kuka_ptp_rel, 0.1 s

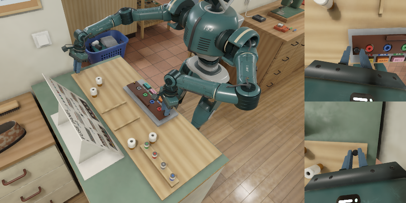R joints 74 46 -80 50 -93 61 -13, 641 -422 58, 35 9 -93, 26 -97 0, 17. L joints 90 43 -102 114 -99 77 58, 415 147 82, 7 -2 -100, -25 -97 0, 28. Torso joints 430. Base. Camera 910 639 873, -44 -53 -73, -80 59 5

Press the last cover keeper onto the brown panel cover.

R: PTP_REL {A1 0.16, A2 2.66, A3 -0.65, A4 7.75, A5 -2.07, A6 0.26, A7 5.81}
R: GRIP(0.0)
L: PTP_REL {A1 0.30, A2 0.06, A3 0.68, A4 -3.74, A5 1.53, A6 0.52, A7 -4.07}
L: GRIP(37.0)
